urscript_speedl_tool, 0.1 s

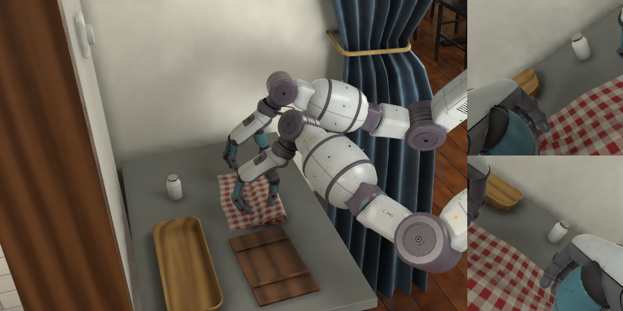R -41 1006 1587, 0 100 0, -98 0 -19, 45, tips 22 25 153, 30 91 155, 6 90 154. L -20 1005 1395, 0 100 0, 98 0 19, 45, tips 22 -25 153, 29 -91 155, 6 -90 155. Base. Camera 1912, -4 52 85, 100 9 0

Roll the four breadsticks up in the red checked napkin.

speedl(in_tool([-0.005, 0.115, 0.006, 0.00, 0.00, 0.00]), a=5) # right
rq_move(160) # right
set_thumb([0.000, 0.000, 0.000]) # right
set_index([0.000, 0.000, 0.000]) # right
set_middle([0.000, 0.000, 0.000]) # right
speedl(in_tool([-0.005, -0.094, 0.004, 0.00, 0.00, 0.00]), a=5) # left
rq_move(158) # left
set_thumb([0.000, 0.000, 0.000]) # left
set_index([0.000, 0.000, 0.000]) # left
set_middle([0.000, 0.000, 0.000]) # left
set_base([0.000, 0.000, 0.00])
